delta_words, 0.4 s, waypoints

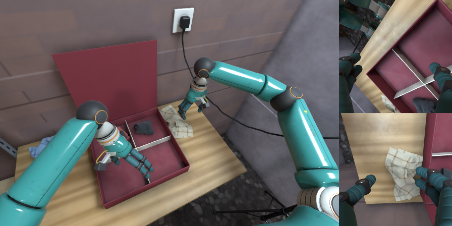R 147 553 491, 0 100 0, -90 0 -43, 69, tips 0 -44 145, 12 43 147, -12 43 147. L -81 541 224, 34 93 -15, -85 38 37, 120, tips 0 70 145, 12 -68 146, -12 -68 146. Base. Camera 1447, 6 75 65, 100 -8 0

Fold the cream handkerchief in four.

R right 0 tipaway 0 open 1t500500500m500501500 L right 0 close 1t500500500i500500500m500500501 B499494494
